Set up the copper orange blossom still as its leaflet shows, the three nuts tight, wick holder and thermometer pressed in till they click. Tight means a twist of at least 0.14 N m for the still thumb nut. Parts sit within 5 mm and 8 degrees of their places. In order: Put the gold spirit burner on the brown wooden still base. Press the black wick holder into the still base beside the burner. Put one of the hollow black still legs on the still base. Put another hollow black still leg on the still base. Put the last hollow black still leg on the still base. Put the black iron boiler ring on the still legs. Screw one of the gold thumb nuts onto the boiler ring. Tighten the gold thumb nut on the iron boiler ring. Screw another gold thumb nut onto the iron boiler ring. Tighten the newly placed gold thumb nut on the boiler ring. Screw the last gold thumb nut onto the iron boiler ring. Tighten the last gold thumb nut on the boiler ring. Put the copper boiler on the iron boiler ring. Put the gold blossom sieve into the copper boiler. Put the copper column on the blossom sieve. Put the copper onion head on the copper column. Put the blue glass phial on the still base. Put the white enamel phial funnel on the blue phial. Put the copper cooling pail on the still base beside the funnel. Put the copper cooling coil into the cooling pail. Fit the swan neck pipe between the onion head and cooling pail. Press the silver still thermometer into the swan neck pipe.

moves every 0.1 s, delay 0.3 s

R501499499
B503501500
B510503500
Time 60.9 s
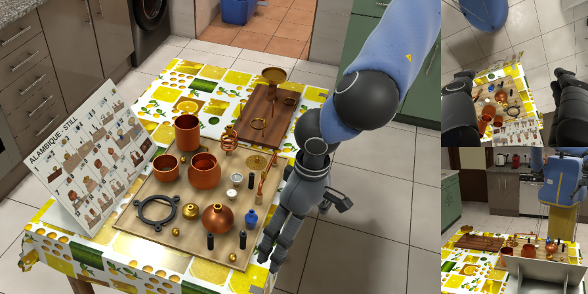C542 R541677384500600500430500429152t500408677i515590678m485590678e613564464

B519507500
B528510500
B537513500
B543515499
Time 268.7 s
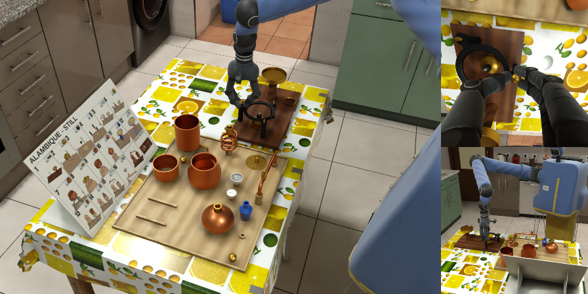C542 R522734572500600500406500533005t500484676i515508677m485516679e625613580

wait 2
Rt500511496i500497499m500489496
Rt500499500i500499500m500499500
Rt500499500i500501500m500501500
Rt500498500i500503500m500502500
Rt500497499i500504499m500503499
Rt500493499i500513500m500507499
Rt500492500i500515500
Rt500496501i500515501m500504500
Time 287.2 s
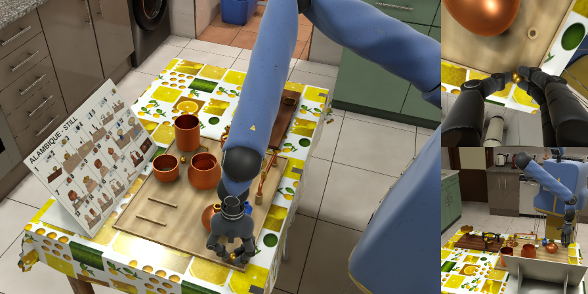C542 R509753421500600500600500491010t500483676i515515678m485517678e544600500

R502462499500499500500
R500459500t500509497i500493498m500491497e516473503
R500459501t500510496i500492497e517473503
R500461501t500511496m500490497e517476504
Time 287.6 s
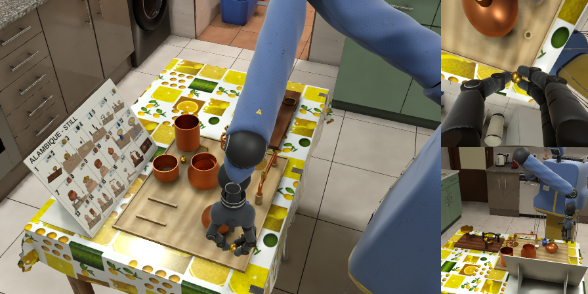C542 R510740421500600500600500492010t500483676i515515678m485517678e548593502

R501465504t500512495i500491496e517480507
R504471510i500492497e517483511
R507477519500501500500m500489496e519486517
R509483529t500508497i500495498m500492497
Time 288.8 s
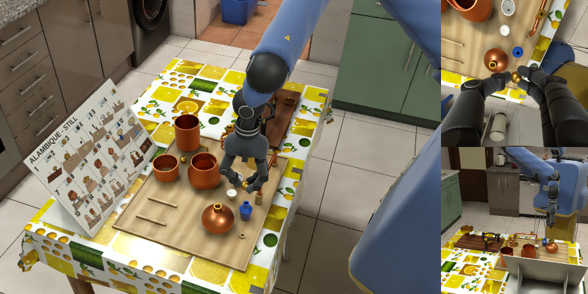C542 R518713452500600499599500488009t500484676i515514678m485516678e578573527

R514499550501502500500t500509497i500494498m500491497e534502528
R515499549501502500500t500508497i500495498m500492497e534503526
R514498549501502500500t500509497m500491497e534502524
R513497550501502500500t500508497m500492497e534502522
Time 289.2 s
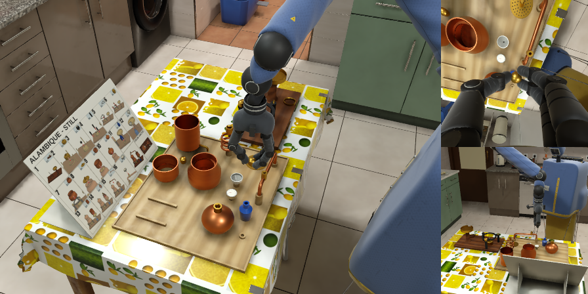C542 R525713478500600499599500485009t500484677i515514678m485516678e593572542

R513498551501503499500e535504521
R513498551t500509496i500494498m500491496e534505519
R513498551501502500500t500509497m500491497e534505518
R514498550501502500500e533504517
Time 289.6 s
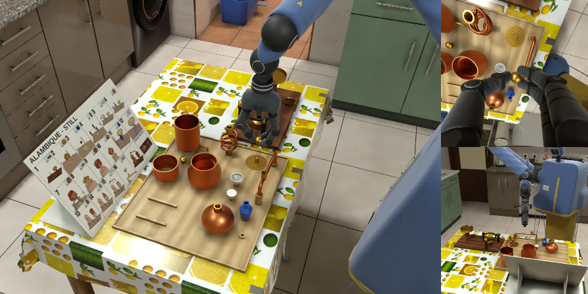C542 R531713501500600499598500482009t500484677i515514678m485516678e610573553

R515498550501502500500t500510496m500491497e531505515
R514498551501502500500t500511495i500493497m500490496e532515521
R513499550501502500500t500512495m500489496e531524524
R512501551501502500500e527523520
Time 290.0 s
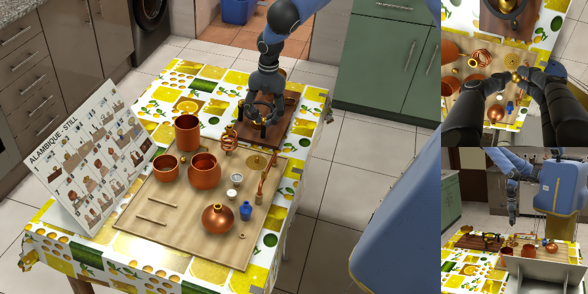C542 R537713524500600499598500478009t500484677i515514678m485516678e625575561

R511500550501502499500e526526520
R512499550501502499500e525523517
R513499549501502500500
R512498545502502500500
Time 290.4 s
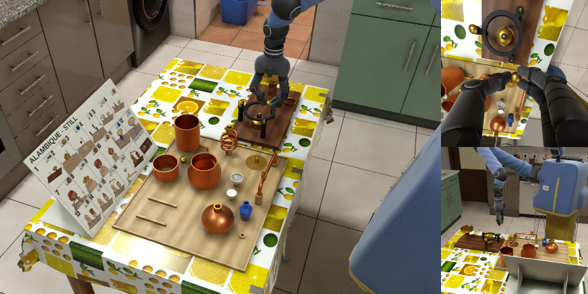C542 R543713548500600499597500476008t500484676i515514677m485516678e640583570

R510501538502502500500
R507505527
R505509518501501500500t500509496i500494498m500490496
R503510511t500508497i500495499m500491497e499506503
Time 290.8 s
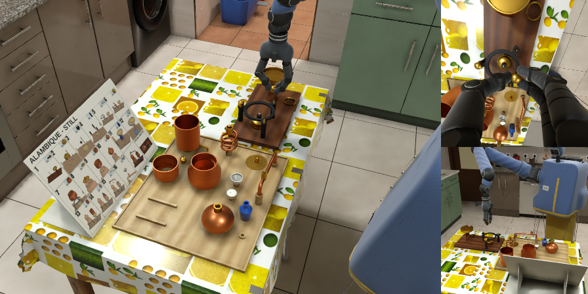C542 R549713569500600499596500473008t500484676i515514677m485516678e651590575

R502512506i500496499e498511505
R500515503t500508497e499523510
R500518502i500495498e499526511
R501519501
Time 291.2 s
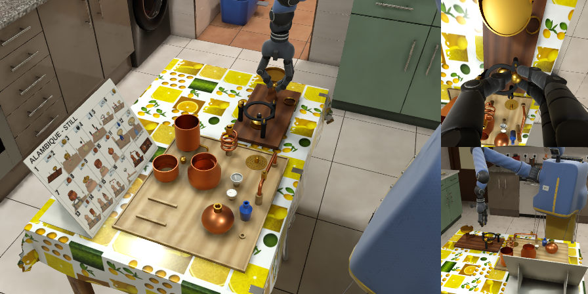C542 R551718577500600499596500471009t500484676i515514678m485516678e653593577

R500516498
R500511497
R500505498
hold
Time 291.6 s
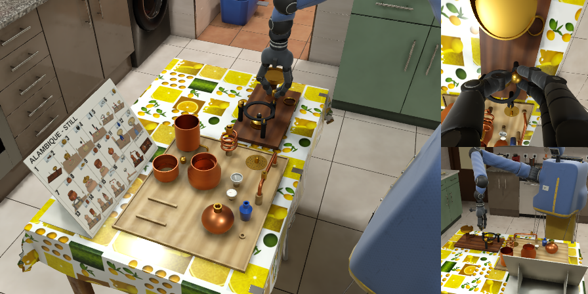C542 R551725579500600500596500471009t500484676i515514678m485516678e653601581

hold
hold
hold
hold
R499498498
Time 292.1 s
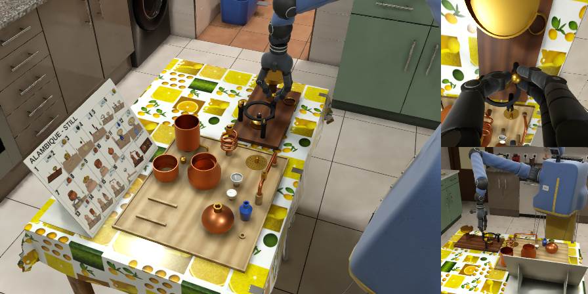C542 R551729578500600500596500471009t500484676i515514678m485516678e653603582

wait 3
R501499498
R501500498
R501500498
R501500499
R501501499
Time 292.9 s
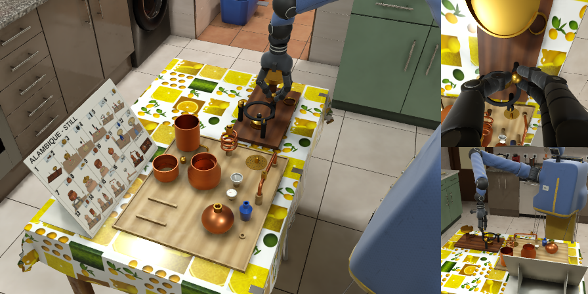C542 R551729578500600500596500471009t500484676i515514678m485516678e652603582

R500501499
R500501499
hold
R500500498
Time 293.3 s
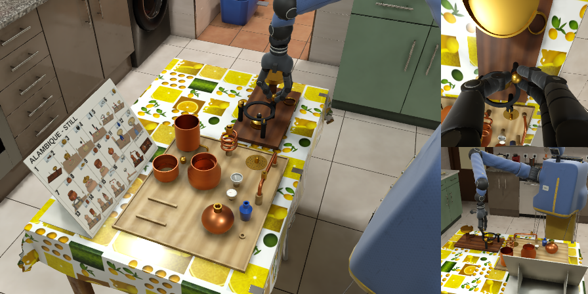C542 R551730578500600500596500471009t500484676i515514678m485516678e653603582

hold
R500498499
hold
hold
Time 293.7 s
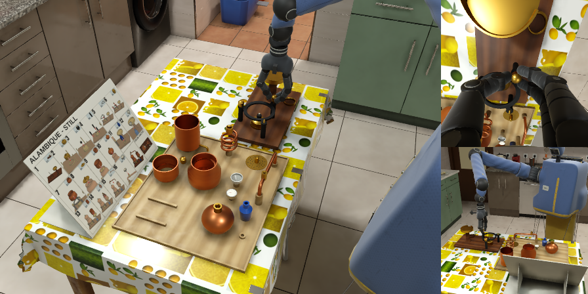C542 R551731578500600500596500471009t500484676i515514678m485516678e652604582

hold
R500500498
R500501498
R499501498
R499501499
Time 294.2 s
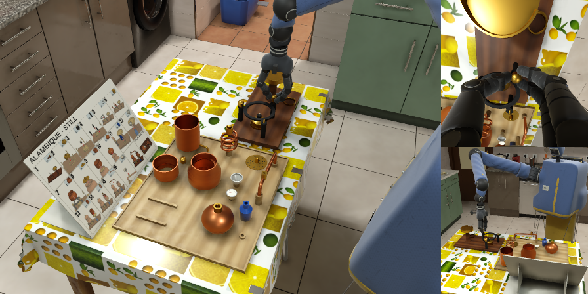C542 R551731578500600500596500471009t500484676i515514678m485516678e653604582

R500501499
hold
R500499498m500490496
Rt500508497i500496499
